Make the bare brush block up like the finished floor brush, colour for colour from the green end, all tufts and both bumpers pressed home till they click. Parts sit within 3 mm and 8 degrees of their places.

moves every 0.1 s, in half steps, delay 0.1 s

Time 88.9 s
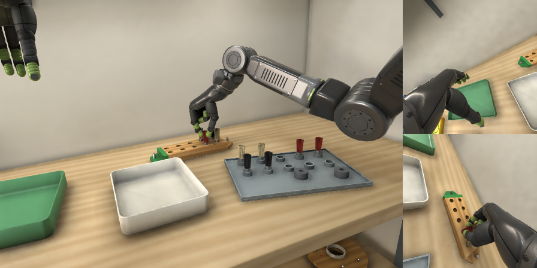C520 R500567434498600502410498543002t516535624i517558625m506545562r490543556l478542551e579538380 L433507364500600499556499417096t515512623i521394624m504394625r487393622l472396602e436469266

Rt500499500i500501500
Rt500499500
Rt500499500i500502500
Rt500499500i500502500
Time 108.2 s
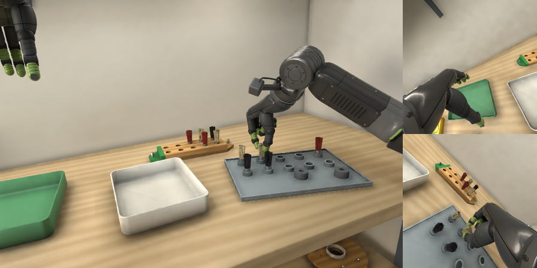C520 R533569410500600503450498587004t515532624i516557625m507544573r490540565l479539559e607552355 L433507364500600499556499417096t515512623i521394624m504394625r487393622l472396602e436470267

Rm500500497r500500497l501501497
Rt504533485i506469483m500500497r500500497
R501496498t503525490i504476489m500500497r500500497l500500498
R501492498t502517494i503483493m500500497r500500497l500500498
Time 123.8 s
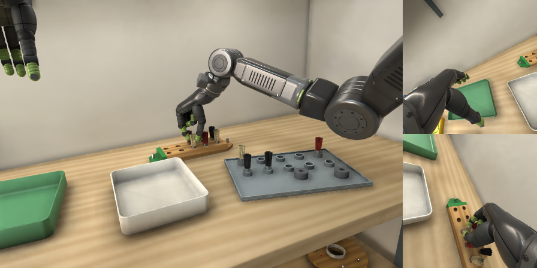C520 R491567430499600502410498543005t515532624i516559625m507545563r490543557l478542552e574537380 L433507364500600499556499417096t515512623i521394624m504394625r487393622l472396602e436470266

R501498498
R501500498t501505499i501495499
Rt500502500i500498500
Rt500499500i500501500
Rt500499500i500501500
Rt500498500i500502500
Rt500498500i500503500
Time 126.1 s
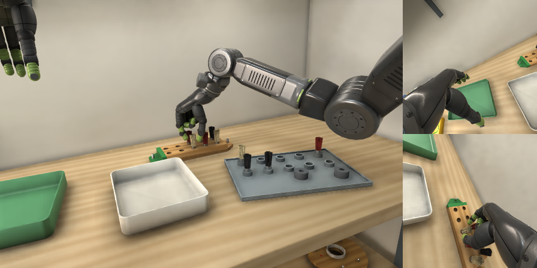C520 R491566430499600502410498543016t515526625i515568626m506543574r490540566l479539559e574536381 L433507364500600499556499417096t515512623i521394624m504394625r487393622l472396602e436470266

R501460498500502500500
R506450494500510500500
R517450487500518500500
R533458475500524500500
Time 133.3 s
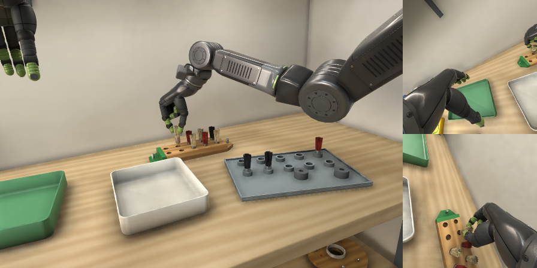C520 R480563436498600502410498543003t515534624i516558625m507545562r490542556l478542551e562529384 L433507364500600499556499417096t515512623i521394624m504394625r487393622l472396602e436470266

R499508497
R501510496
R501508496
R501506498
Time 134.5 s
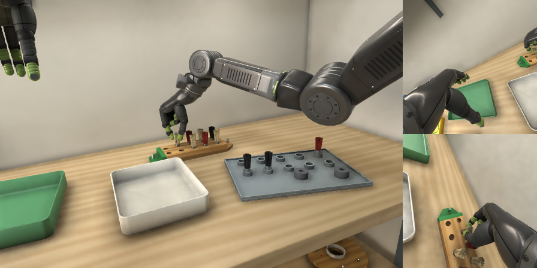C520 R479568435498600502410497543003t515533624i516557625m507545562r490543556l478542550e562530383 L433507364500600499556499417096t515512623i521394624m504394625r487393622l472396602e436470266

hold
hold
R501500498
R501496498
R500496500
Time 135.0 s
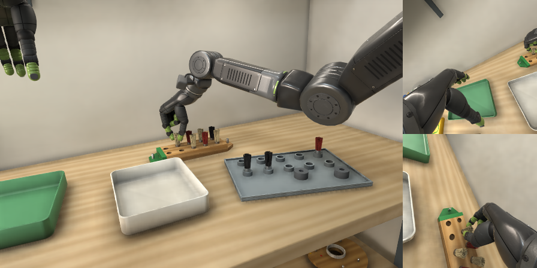C520 R479568435498600502410498543003t515533624i516557625m507545562r490543556l478542550e562530383 L433507364500600499556499417096t515512623i521394624m504394625r487393622l472396602e436470266

R500494500
hold
hold
hold
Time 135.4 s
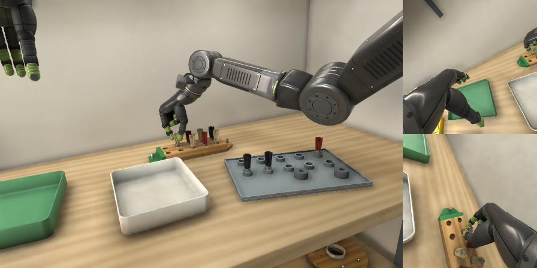C520 R479568436498600502410498543003t515533624i516557625m507545562r490543556l478542550e562530383 L433507364500600499556499417096t515512623i521394624m504394625r487393622l472396602e436470266

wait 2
R503496499
R503498499t502515495i502486495
Rt501505499i501495499
Rt500499500i500501500
Rt500499500
Rt500498500i500501500
Rt500498500i500502500
Rt500495500i499507500m500500502r500499501l500499501
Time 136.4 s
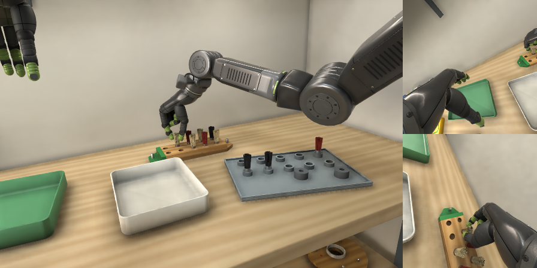C520 R479568436498600502410498543008t516530624i516560626m507545562r490543556l478542551e562530383 L433507364500600499556499417096t515512623i521394624m504394625r487393622l472396602e436470266

Rt500494500i499508499r500500503l501497503
Rt500497500m500499507r500499504l500499504
Ri500502500m500497506r500499503l501498504
Rm499499507r500497504l500499505
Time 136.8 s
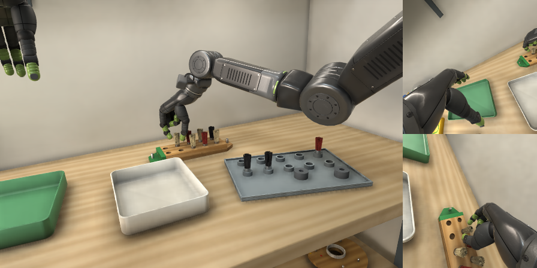C520 R479568436498600502410498543015t515526624i515568625m507543569r490542560l478540555e562530383 L433507364500600499556499417096t515512623i521394624m504394625r487393622l472396602e436470266

Rm499500505r500498504
Rl500501503
Rr500500502l501500502
Rm500500501r500500502
hold
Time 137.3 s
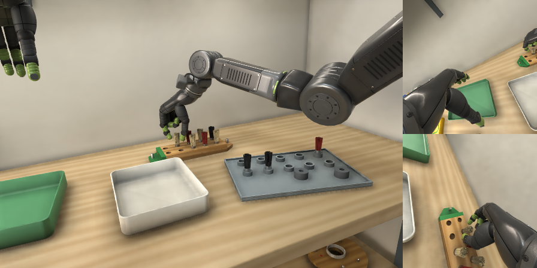C520 R479568436498600502410498543015t515526624i515568626m506543573r490540565l479539560e562530383 L433507364500600499556499417096t515512623i521394624m504394625r487393622l472396602e436470266

R501496498
R501494498
R501488498
R503480499
R503472499
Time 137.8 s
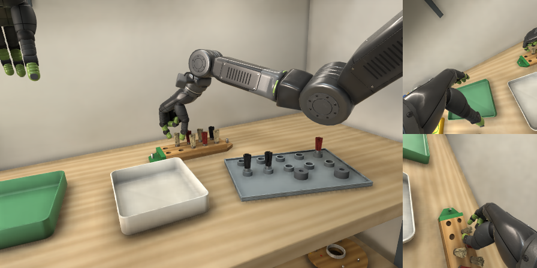C520 R479566436498600502410498543015t515526624i515568626m506543574r490540566l479539560e562529383 L433507364500600499556499417096t515512623i521394624m504394625r487393622l472396602e436470266

R501464498
R503458499
R511452499
R527454496500502500500
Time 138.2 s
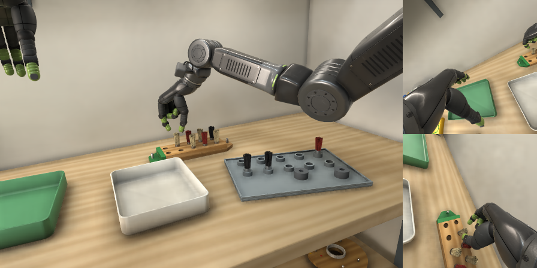C520 R480559435498600502410498543015t515526624i515568626m506543574r490540566l479539560e562528385 L433507364500600499556499417096t515512623i521394624m504394625r487393622l472396602e436470266

R546464488500508500500
R562482482500512500500
R574492480500514500500
R578496479498516499500
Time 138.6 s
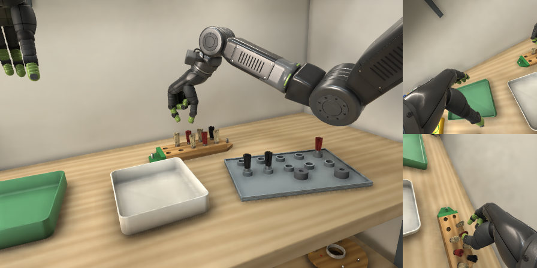C520 R490554433498600503413497549015t515526624i515568626m506543574r490540566l479539560e571532384 L433507364500600499556499417096t515512623i521394624m504394625r487393622l472396602e436470266

R583498479498516499500
R585500479498518499500
R588498476500518500500
R592498475500518500500
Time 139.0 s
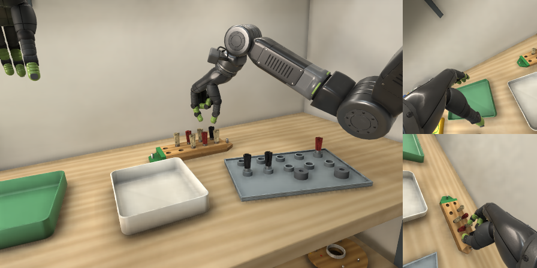C520 R506554429498600503419497559015t515526624i515568626m506543574r490540566l479539560e584539380 L433507364500600499556499417096t515512623i521394624m504394625r487393622l472396602e436470266

R595498474499518497500
R598498475499520497500e569522470
R600496476498520499500
R600498478498520499500
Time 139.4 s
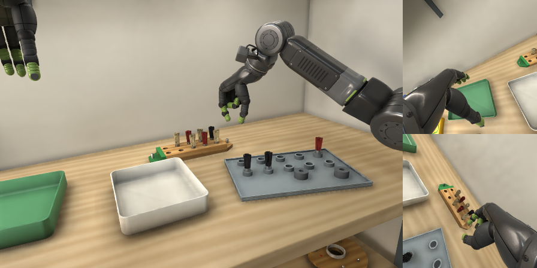C520 R525554424499600503427497569015t515526624i515568626m506543574r490540566l479539560e599544374 L433507364500600499556499417096t515512623i521394624m504394625r487393622l472396602e436470266

R597498479500520500500
R595500478501520498500
R593498478501518498500
R591498479499518497500
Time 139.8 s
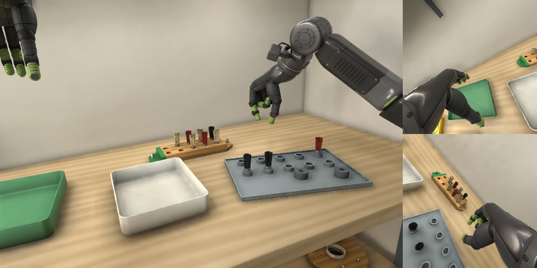C520 R543554420499600503437497578015t515526624i515568626m506543574r490540566l479539560e613545367 L433507364500600499556499417096t515512623i521394624m504394625r487393622l472396602e436470266

R587500478498518499500
R583502479498516499500
R578500479500516500500
R574502480501514498500e538504449
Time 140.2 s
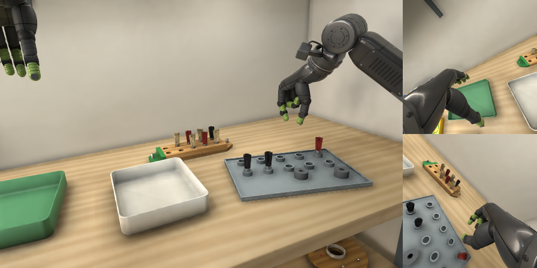C520 R559554417499600503446497584015t515526624i515568626m506543574r490540566l479539560e624546357 L433507364500600499556499417096t515512623i521394624m504394625r487393622l472396602e436470267

R565510481
R552524483
R535538488498502499500
R517544493
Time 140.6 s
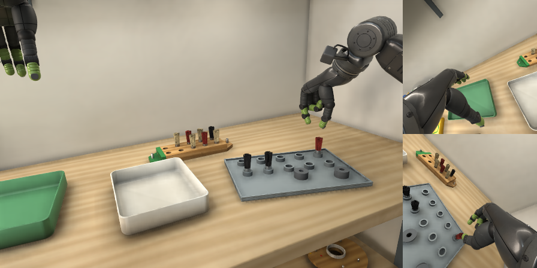C520 R569559414500600502450498586015t515526624i515568626m506543574r490540566l479539560e630547347 L433507364500600499556499417096t515512623i521394624m504394625r487393622l472396602e436470267

R508542496500500500500
R501536496
R501528498
R501520498
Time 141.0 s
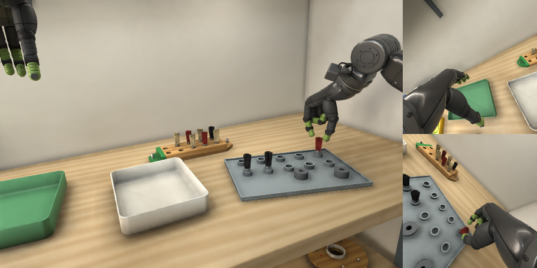C520 R570566413500600502449498586015t515526624i515568626m506543574r490540566l479539560e630547342 L433507364500600499556499417096t515512623i521394624m504394625r487393622l472396602e436470267

R501514498
R499508497
R498502499
hold
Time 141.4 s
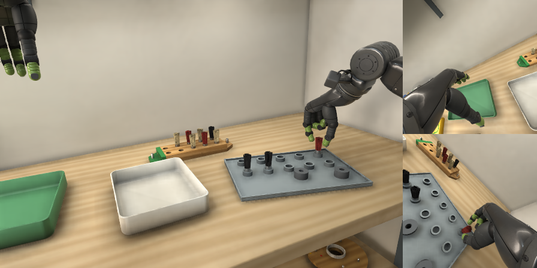C520 R570569413500600502450498586015t515526624i515568626m506543574r490540566l479539560e630548340 L433507364500600499556499417096t515512623i521394624m504394625r487393622l472396602e436470267

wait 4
R498498499
hold
hold
hold
Rt500505500i500495500
hold
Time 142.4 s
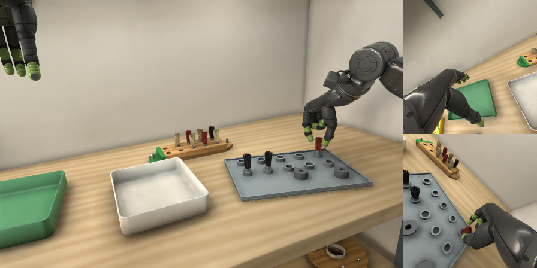C520 R570569413500600502450498586014t515526624i515568626m506543574r490540566l479539560e630548341 L433507364500600499556499417096t515512623i521394624m504394625r487393622l472396602e436470267

Rt500505500i500494500
Rt499504500i500494500
Rt499504500i500494500
Rt500502500i501494500
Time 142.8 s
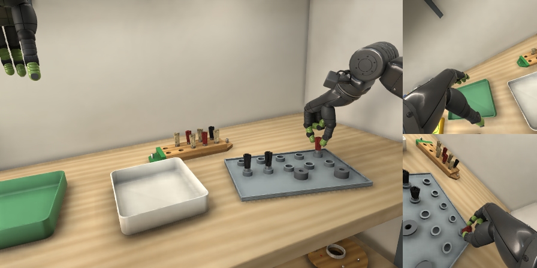C520 R570569413500600502450498586005t515532625i515561626m506543574r490540566l479539560e630548341 L433507364500600499556499417096t515512623i521394624m504394625r487393622l472396602e436470267

Rt501505498i501494498
Rt502511496i502490496m500500497r500501498l500500498
Rt502516494i502486494r500500497
Rm500500497r500500497l501500497
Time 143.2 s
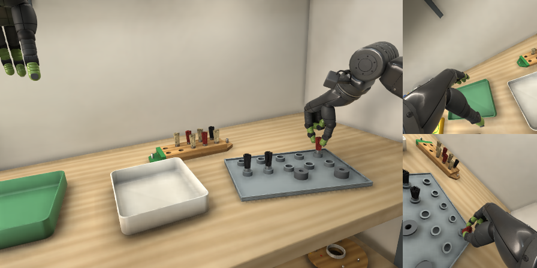C520 R570569413500600502450498586003t515533624i516559625m506543572r490540564l479539559e630548341 L433507364500600499556499417096t515512623i521394624m504394625r487393622l472396602e436470267

Ri502485495m500500497r500500497
Rt501515495i503485494m500500497r500500497l501501497
R501496498t501516495i503484494m500500497r500500497
R501492498m500500497r500500497l500500498
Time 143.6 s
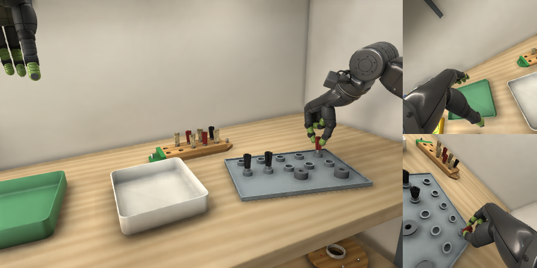C520 R570569414500600502450498586003t515534624i516558625m506544569r490540561l480539555e630548341 L433507364500600499556499417096t515512623i521394624m504394625r487393622l472396602e436470267

R501484498m500500497r500501497l500500498
R499478497t502517495i502484494m500500497l500500498
R499470497t502517494i502483493m500500497l500501498
R499464497t502518494m500501498r499501499
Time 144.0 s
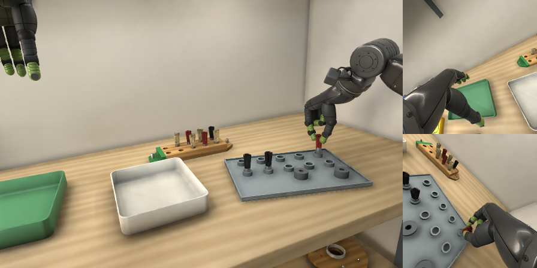C520 R570566413500600502450498586003t515534624i516558625m506544565r490541558l479540553e630547342 L433507364500600499556499417096t515512623i521394624m504394625r487393622l472396602e436470267

R501456498m500501498l500501499
R501450498i503482493r500501499l500501499
R496446499
R485444499500498500500t502519493i503481492r500501499l500501499
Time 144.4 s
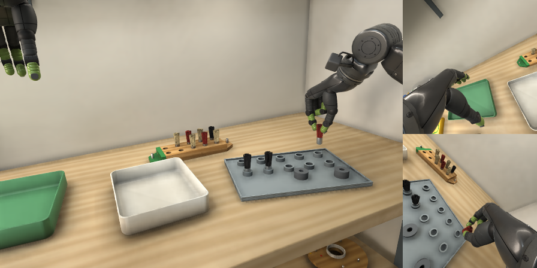C520 R570558413500600503450498586003t515534624i516558625m506545563r490542557l478541551e630546348 L433507364500600499556499417096t515512623i521394624m504394625r487393622l472396602e436470267

R467452504500494500500r499501499
R449468507500488500500
R432484509500484500500r500501500
R421494510500484500500
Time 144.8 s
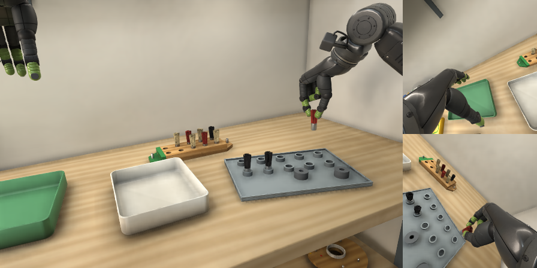C520 R563550414499600503445497584003t515534624i516558625m506545563r490543556l478542551e626544359 L433507364500600499556499417096t515512623i521394624m504394625r487393622l472396602e436470267

R416498513500482500500
R413498514500482500500
R413496514500482500500
R412496513500482500500
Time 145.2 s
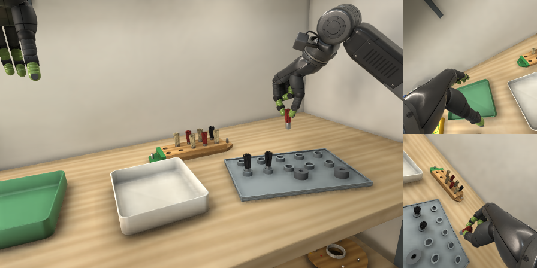C520 R547550417500600502436498577003t515534624i516558625m506545563r490543556l478542551e616543369 L433507364500600499556499417096t515512623i521394624m504394625r487393622l472396602e436470267

R410498513501480503500
R408500510501480503500
R406498509501480503500
R406496511500480500500
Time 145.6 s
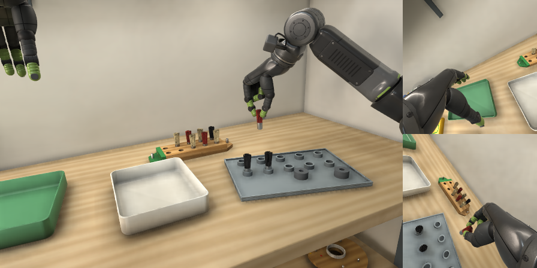C520 R530550420500600502426498568003t515534624i516558625m506545563r490543556l478542551e603542376 L433507364500600499556499417096t515512623i521394624m504394625r487393622l472396602e436470267

R409496515500480500500e423488523
R412498513501480503500
R412498511501482503500
R416498513501482503500
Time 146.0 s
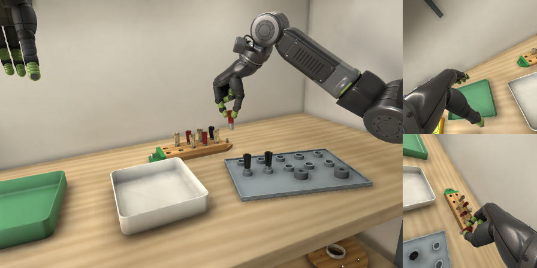C520 R512550423499600502418498557003t515534624i516558625m506545563r490543556l478542551e588539381 L433507364500600499556499417096t515512623i521394624m504394625r487393622l472396602e436469266

R416496513500482500500
R420496512502484501500
R424496509501484503500
R430498507501486503500
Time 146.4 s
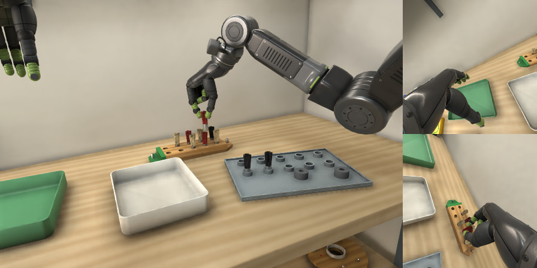C520 R496550426499600502412499547003t515534624i516558625m506545563r490543556l478542551e575533384 L433507364500600499556499417096t515512623i521394624m504394625r487393622l472396602e436469266

R439506507
R445516507
R460528506
R478534503
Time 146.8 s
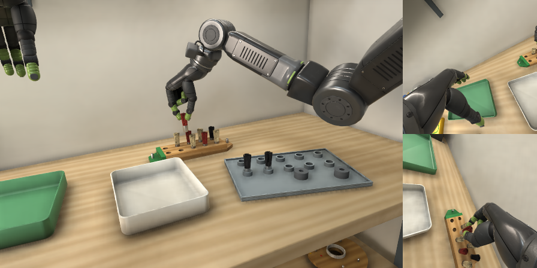C520 R484552428499600502409498542003t515534624i516558625m506545563r490543556l478542551e567530384 L433507364500600499556499417096t515512623i521394624m504394625r487393622l472396602e436469266

R491538501
R498534499
R501528498
R503522499
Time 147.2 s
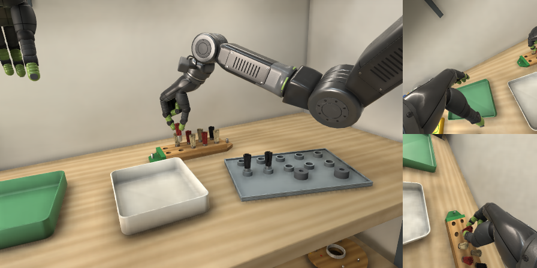C520 R482559428498600502410498543003t515534624i516558625m506545563r490543556l478542551e567532383 L433507364500600499556499417096t515512623i521394624m504394625r487393622l472396602e436469266

R503518499
R501510498
hold
hold
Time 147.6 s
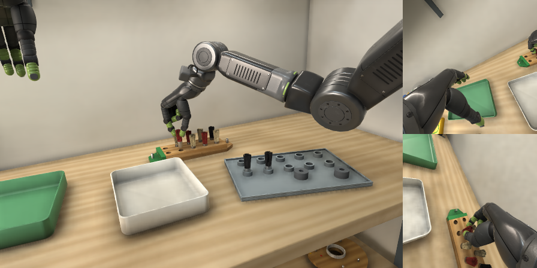C520 R482563428498600502410498543003t515534624i516558625m506545563r490543556l478542551e567533382 L433507364500600499556499417096t515512623i521394624m504394625r487393622l472396602e436469266

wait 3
R503496499
R504496499
hold
hold
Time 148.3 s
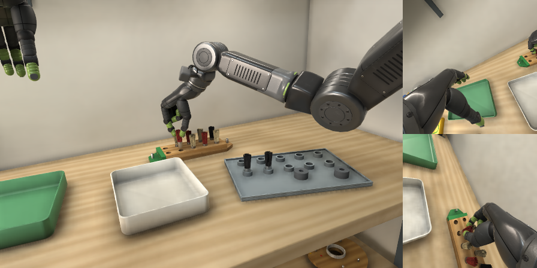C520 R482563428498600502410498543003t515534624i516558625m506545563r490543556l478542551e567533382 L433507364500600499556499417096t515512623i521394624m504394625r487393622l472396602e436469266

hold
R501498498
R501500496
R499502496
R499504496
R499504496
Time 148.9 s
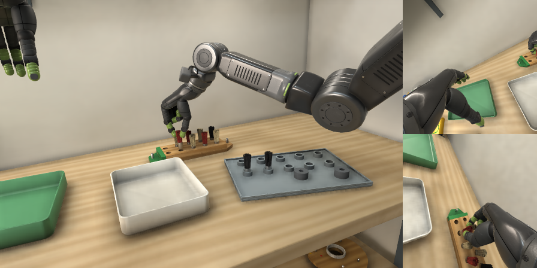C520 R482563428498600502410498543003t515534624i516558625m506545563r490543556l478542551e567533382 L433507364500600499556499417096t515512623i521394624m504394625r487393622l472396602e436469266

R501506496
R501506496
R503506499
R501504498
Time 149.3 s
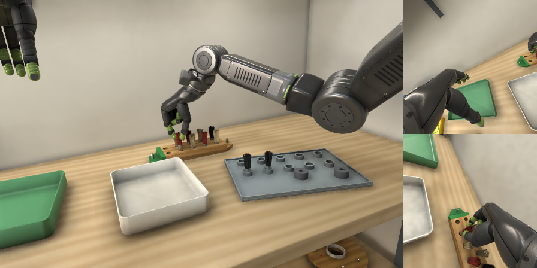C520 R482565427498600502410498543003t515534624i516558625m506545563r490543556l478542551e568533381 L433507364500600499556499417096t515512623i521394624m504394625r487393622l472396602e436469266

R503506499
R501506498
R503508499
R503508499
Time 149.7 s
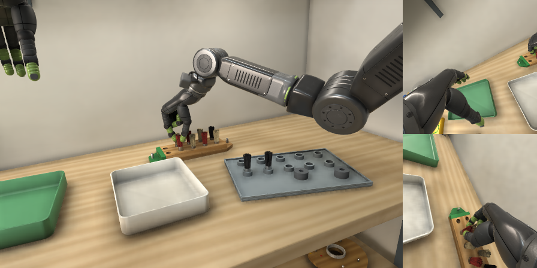C520 R482566427498600502410498543003t515534624i516558625m506545563r490543556l478542551e568534381 L433507364500600499556499417096t515512623i521394624m504394625r487393622l472396602e436469266

R503508499
R501506498
R501506498
hold
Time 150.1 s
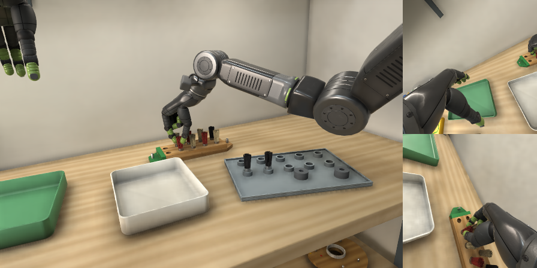C520 R482567427498600502410497543003t515534624i516558625m506545563r490543556l478542551e568534381 L433507364500600499556499417096t515512623i521394624m504394625r487393622l472396602e436469266

hold
R502500501
R502496501
R502494501
R500492500
hold
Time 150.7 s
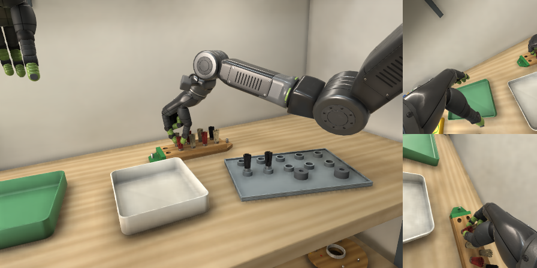C520 R482567427499600502410498543003t516534624i516558625m506545563r490543556l478542551e568534381 L432507364500600499556499417096t515512623i521394624m504394625r487393622l472396602e436470266

hold
hold
hold
hold
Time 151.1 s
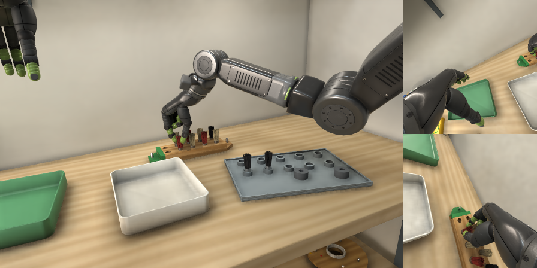C520 R482567428498600502410498543003t515534624i516558625m506545563r490543556l478542551e568534381 L433507364500600499556499417096t515512623i521394624m504394625r487393622l472396602e436469266

R503498499t503520493i503482493
R503500499t502515495i502487495
Rt501505499i501495499
Rt500499500i500501500
Rt500499500
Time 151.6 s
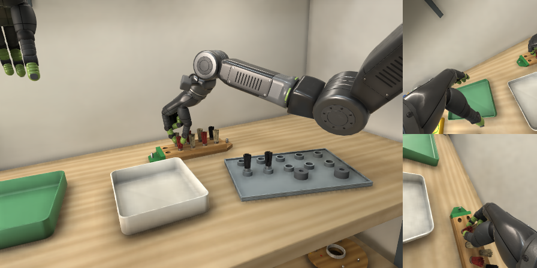C520 R482567428498600502410497543005t516532624i516559626m506545563r490543556l478542551e568534381 L433507364500600499556499417096t515512623i521394624m504394625r487393622l472396602e436469266

Rt500498500i500501500
Rt500498500i500502500
Rt499495500i499506500m500500502r500499501l500499501
Rt499495500i499508500r500499502l501497503
Ri499506500m500499507r500498506l500499504
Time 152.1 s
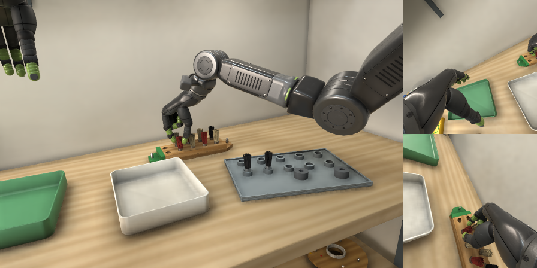C520 R482567428498600502410498543013t515527624i515565626m506545564r490542557l478540552e568534381 L433507364500600499556499417096t515512623i521394624m504394625r487393622l472396602e436469266

Rm500499504r500499504l500499503
Rm500498505r500499507l501499505
Rm500499504l501499504
Ri500499500r500499503l501500504
